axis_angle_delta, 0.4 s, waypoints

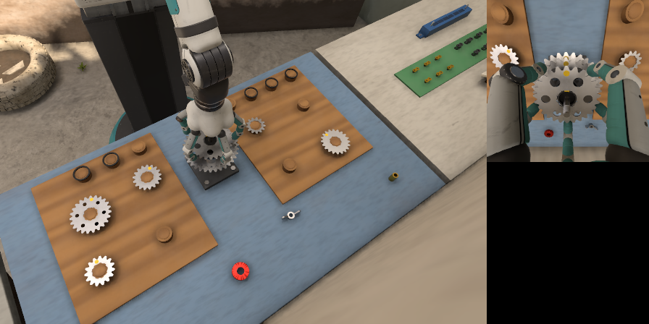R 548 112 136, -3 -1 -100, 66 75 -3, 105, tips 0 -65 147, 58 -19 147, 34 46 147, -34 48 146, -58 -20 147. Base. Camera 942 21 770, -43 20 -88, 33 94 5

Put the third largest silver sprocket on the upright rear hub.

position: -0.1 0.2 0.0; gripper: 9.0; thumb: 0.0 0.0 0.0; index: -0.6 0.2 0.0; middle: -0.2 -0.3 0.0; ring: 0.2 -0.4 0.1; little: 0.6 0.3 0.0
base: 0.0 0.0 0.0
